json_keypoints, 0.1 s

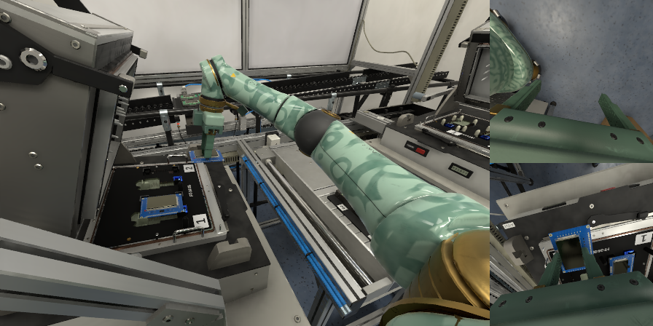R 654 -329 978, 7 21 -98, -92 38 1, 39. L 40 473 559, 0 0 -100, 27 96 0, 110. Base. Head -42 33. Camera 185 -60 1275, 62 -56 -55, -67 -74 0
{"right": {"points": [645.6, -353.2, 1094.8, 681.5, -339.9, 977.3, 627.0, -317.3, 978.0]}, "left": {"points": [40.9, 472.7, 678.8, 57.7, 535.8, 559.0, 23.1, 410.5, 558.7]}, "base": [0.0, 0.0, 0.000], "head": [-0.732, 0.576]}

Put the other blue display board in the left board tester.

{"right": {"points": [667.2, -303.9, 1094.4, 699.6, -289.1, 977.2, 654.2, -270.4, 977.3]}, "left": {"points": [40.5, 472.6, 678.9, 57.5, 535.6, 559.1, 22.9, 410.3, 558.8]}, "head": [-0.729, 0.576]}
